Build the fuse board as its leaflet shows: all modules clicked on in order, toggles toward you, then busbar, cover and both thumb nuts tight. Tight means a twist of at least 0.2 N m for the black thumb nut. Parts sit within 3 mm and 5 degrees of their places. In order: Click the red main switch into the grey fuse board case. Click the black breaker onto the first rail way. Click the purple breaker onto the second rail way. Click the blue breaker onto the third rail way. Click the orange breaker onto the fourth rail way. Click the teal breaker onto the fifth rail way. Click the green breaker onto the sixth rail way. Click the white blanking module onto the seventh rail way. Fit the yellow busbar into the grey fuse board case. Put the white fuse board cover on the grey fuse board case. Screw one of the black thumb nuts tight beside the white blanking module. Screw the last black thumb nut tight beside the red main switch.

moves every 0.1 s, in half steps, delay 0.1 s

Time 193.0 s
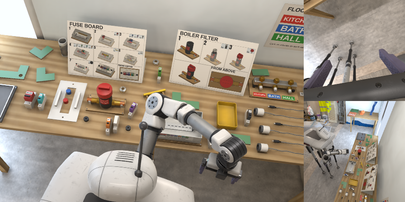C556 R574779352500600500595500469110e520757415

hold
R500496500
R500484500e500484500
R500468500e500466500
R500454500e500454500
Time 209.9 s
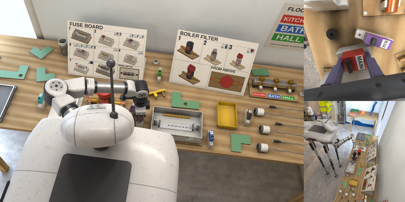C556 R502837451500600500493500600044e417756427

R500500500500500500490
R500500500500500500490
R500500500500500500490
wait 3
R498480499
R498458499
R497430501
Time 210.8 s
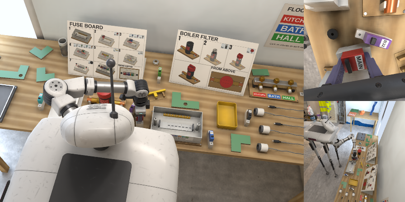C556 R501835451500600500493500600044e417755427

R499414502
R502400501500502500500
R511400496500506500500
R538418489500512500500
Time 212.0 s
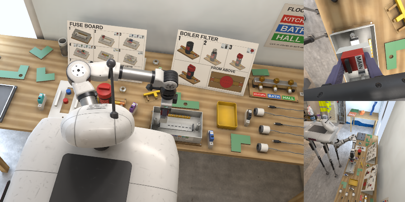C556 R531810443499600500511500599044e441740438

R504522502
R500512500
hold
hold
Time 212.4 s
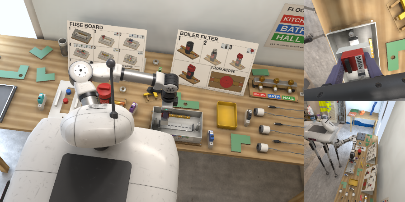C556 R532814443500600500511500599044e443742439

R501518503
R500538504498502499500
R501552503
R500552500
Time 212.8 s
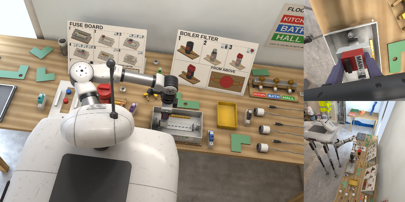C556 R532819443500600500512500599044e443744440

R501548498
R501542498
R501534498
R500528500
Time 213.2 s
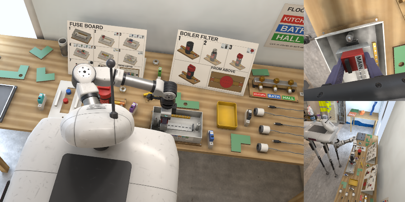C556 R532829443500600500512500599044e444749442

R500522500
R498520499
R498520499
hold
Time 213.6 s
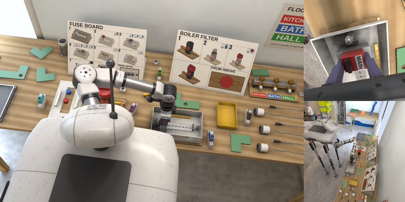C556 R532833443500600500512500599044e445751443

R498506499
R498498499
hold
R498496499
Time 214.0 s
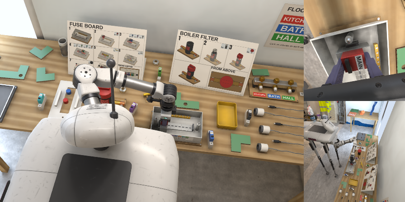C556 R532833443500600500512500599044e445751443

hold
hold
R500498500500500500518
hold
hold
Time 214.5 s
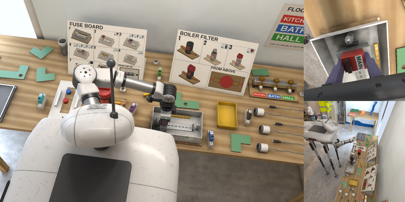C556 R532833443501600500512500599044e444751443

hold
hold
hold
R500488500
R500466500
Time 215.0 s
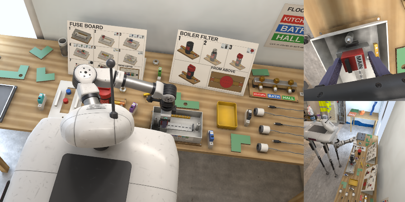C556 R532832443500600500512500599062e444751443

R508438501
R523416504500502500500
R553424509500504500506
R584454513
